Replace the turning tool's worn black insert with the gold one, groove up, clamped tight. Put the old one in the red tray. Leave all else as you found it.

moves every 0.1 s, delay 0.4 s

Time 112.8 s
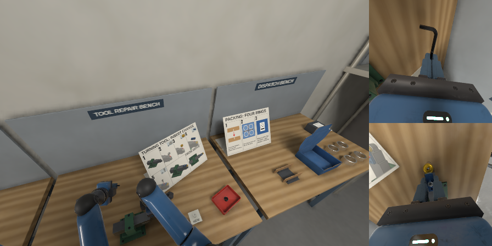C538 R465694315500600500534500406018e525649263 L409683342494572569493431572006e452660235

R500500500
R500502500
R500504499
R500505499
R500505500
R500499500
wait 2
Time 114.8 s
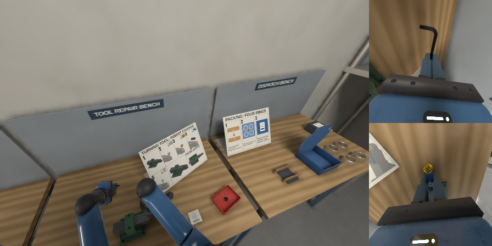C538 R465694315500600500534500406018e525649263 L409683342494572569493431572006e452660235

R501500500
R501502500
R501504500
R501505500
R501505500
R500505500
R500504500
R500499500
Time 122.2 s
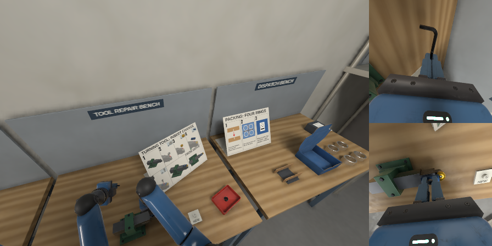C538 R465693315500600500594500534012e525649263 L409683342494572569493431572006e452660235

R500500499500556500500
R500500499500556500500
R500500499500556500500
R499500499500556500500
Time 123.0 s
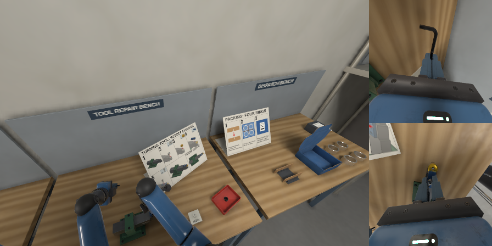C538 R465693315500600500552500415012e525649263 L409683342494572569493431572006e452660235

R499500500500556500500
R499501500500556500500
R499501500500556501500
R500500500500556501500
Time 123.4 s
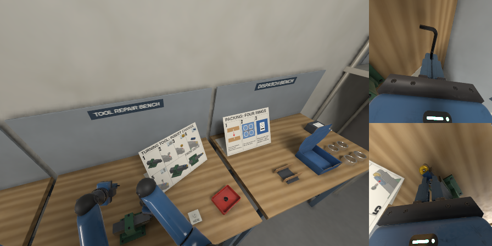C538 R465693315500600500470500405012e525649263 L409683342494572569493431572006e452660235

R500500500500556500500
R500500500500556500500
R500500500500556501500
R500500500500556501500
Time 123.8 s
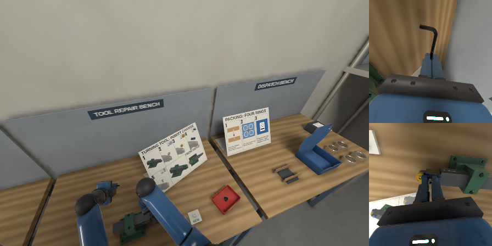C538 R465693315500600500405500470012e525649263 L409683342494572569493431572006e452660235

R500500500500556500500
R500500500500556500500
R500500500500556500500
R500500500500556500500
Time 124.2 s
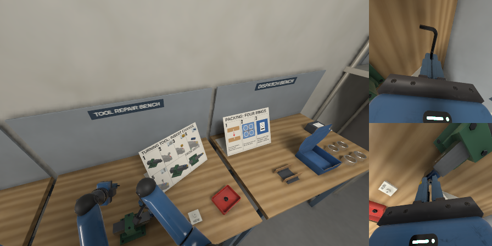C538 R465693315500600500409500542012e525649263 L409683342494572569493431572006e452660235

R500500500500556500500
R500500500500556500500
R500500500500547500500
R500500500500525500500
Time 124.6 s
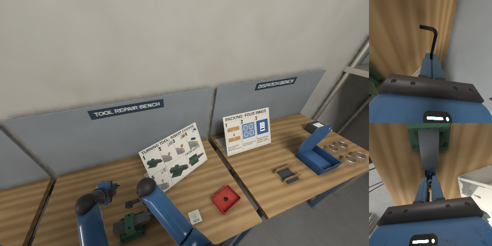C538 R465693315500600500472500596012e525649264 L409683342494572569493431572006e452660235

R500500499500507500500
hold
hold
R500500499500500500509
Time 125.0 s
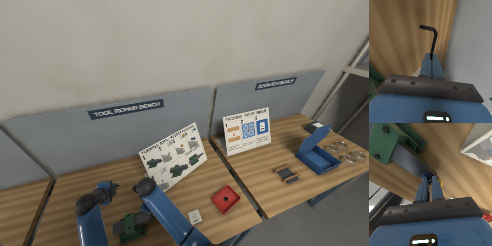C538 R465694315500600500543500590012e525649264 L409683342494572569493431572006e452660235

hold
hold
R500500500
R500500500500491500500
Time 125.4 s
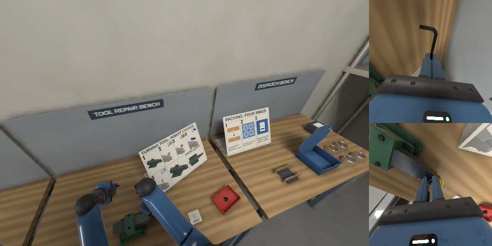C538 R465694315500600500545500589013e525649263 L409683342494572569493431572006e452660235

R500500501500468500500
R500500500500449500500
R501499500500442500500
R501499500500441500500
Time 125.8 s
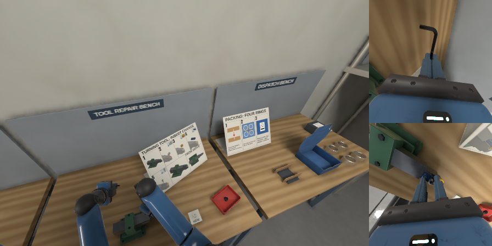C538 R465694315500600500534500594021e525649263 L409683342494572569493431572006e452660235

R500500500500441500500
R500500500500441500500
R500500500500441500500
R500500500500441500500
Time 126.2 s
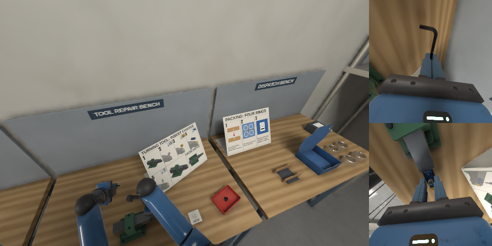C538 R465694315500600500450500587021e525649263 L409683342494572569493431572006e452660235

R500500500500441500500
R500499500500441500500
R500499499500441500500
R500500499500441500500
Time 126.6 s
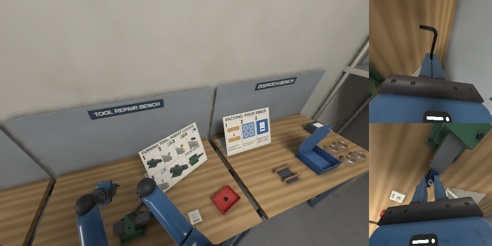C538 R465694315500600500401500515021e525649263 L409683342494572569493431572006e452660235

R500500500500441500500
R500500500500441500500
R500499500500441500500
R500500500500441500500
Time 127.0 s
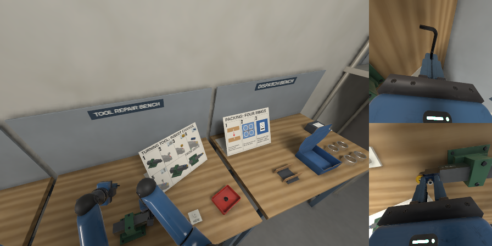C538 R465694315500600500419500441021e525649263 L409683342494572569493431572006e452660235

R500500500500441500500
R500500500500441500500
R500499500500441500500
R501499500500441500500
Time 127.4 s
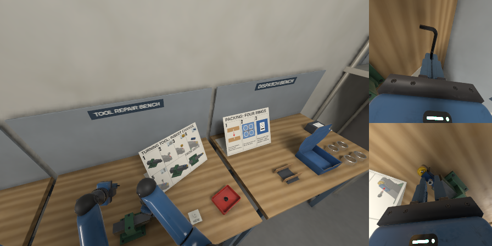C538 R465694315500600500496500400021e525649263 L409683342494572569493431572006e452660235

R501500500501441500500
R500500500501441500500
R500500499500441500500
R500500500500451500500
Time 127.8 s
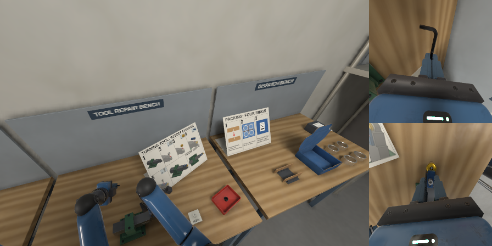C538 R465694315500600499576500435021e525649264 L409683342494572569493431572006e452660235

R500500500500473500500
hold
hold
R500499500500500500489
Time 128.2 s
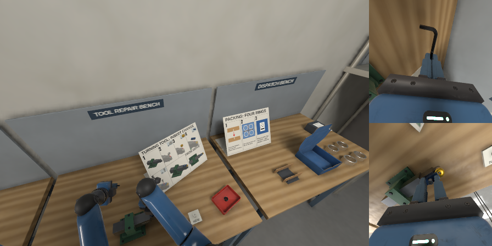C538 R465694315500600500599500512021e525649263 L409683342494572569493431572006e452660235

hold
hold
hold
R500500499500502500500
R500500499500519500500
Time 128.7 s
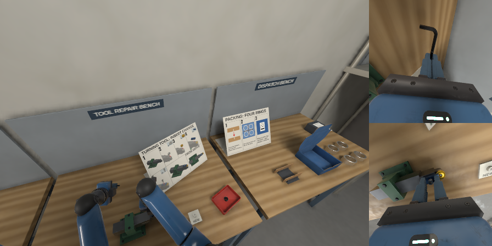C538 R465694315500600500598500520021e525649264 L409683342494572569493431572006e452660235

R500500499500540500497
R500500500500552500500
R500500500500555500500
R500500500500554500500
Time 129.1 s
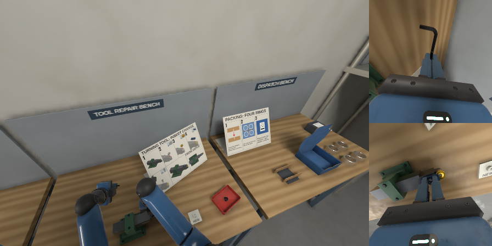C538 R465694315500600500600500508012e525649263 L409683342494572569493431572006e452660235

R500500500500554500500
R500500500500555500500
R500500500500555500500
R500500500500554500500
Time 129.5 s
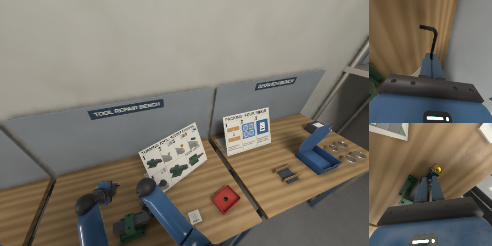C538 R465694315500600500581500442012e525649264 L409683342494572569493431572006e452660235

R500500500500554500500
R500500500500554500500
R500500500500555500500
R500500500500555500500
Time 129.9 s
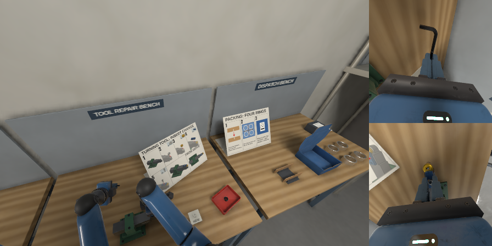C538 R465694315500600500502500400012e525649264 L409683342494572569493431572006e452660235

R500500500500554500500
R500500500500554500500
R500500500500555500500
R500500500500555500500
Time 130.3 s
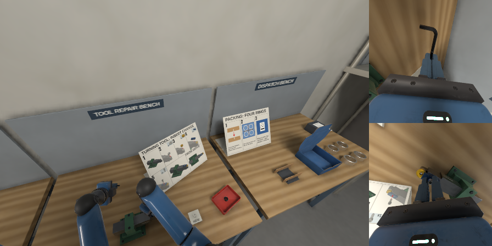C538 R465694315500600500428500431012e525649264 L409683342494572569493431572006e452660235

R500500500500554500500
R500500500500554500500
R500500500500555500500
R500500500501555500500
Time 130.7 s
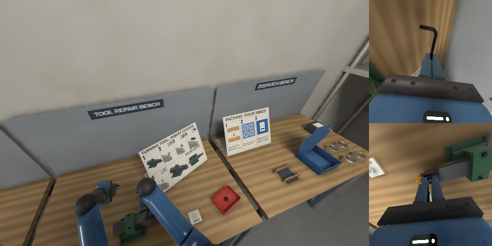C538 R465694315500600500400500496012e525649264 L409683342494572569493431572006e452660235

R500500500501554500500
R500500500500554500500
R500500500500555500500
R500500500500555500500
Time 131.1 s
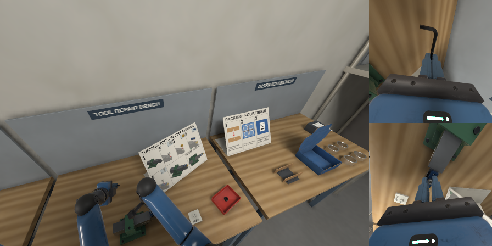C538 R465694315500600500430500571012e525649263 L409683342494572569493431572006e452660235

R500500500500553500500
R500500500500536500500
R500500500500514500500
hold
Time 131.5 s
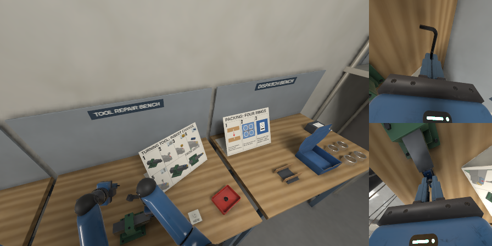C538 R465694315500600500505500600012e525649264 L409683342494572569493431572006e452660235

hold
R500500500500500500509
hold
hold
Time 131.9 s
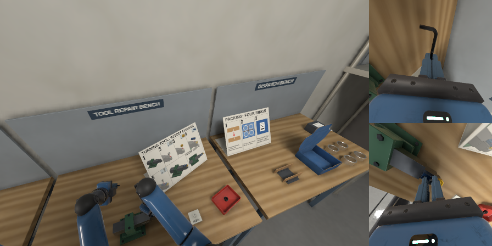C538 R465694315500600500546500589012e525649264 L409683342494572569493431572006e452660235

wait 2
R500500499
R500500499500490500500
R500500500500468500500
R500500500500449500500
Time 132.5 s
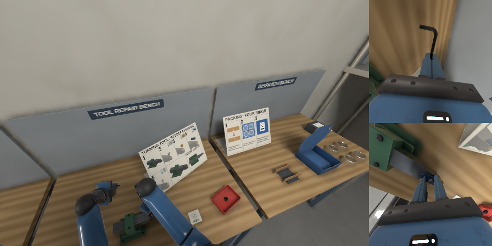C538 R465694315500600500546500589021e525649264 L409683342494572569493431572006e452660235

R500500500500442500500
R500499500500441500500
R500499500500441500500
R500500500500441500500
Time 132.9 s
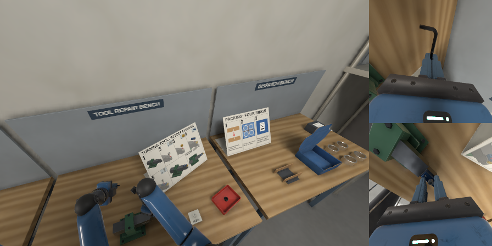C538 R465694315500600500504500600021e525649264 L409683342494572569493431572006e452660235

R500500500500441500500
R500500499500441500500
R500500500500441500500
R500500500499441500500
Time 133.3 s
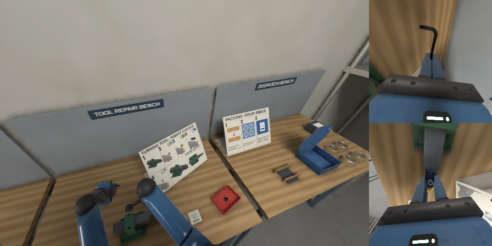C538 R465694315500600500425500566021e525649263 L409683342494572569493431572006e452660235

R500499500499441500500
R501499500500441500500
R501500500501441500500
R500500500500441500500
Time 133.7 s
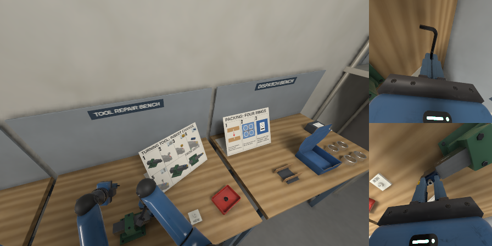C538 R465694315500600499404500471021e525649264 L409683342494572569493431572006e452660235

R500500499500441500500
R500499500500441500500
R500500500500442500500
R500500500500442500500
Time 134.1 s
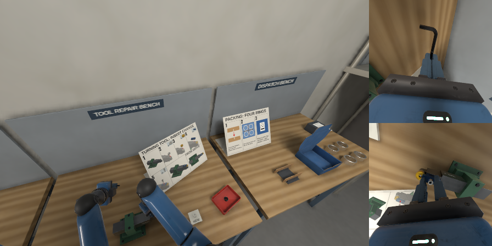C538 R465694315500600500463500407021e525649263 L409683342494572569493431572006e452660235

R500500500500441500500
R500499500500441500500
R500499500500441500500
R500500500500441500500
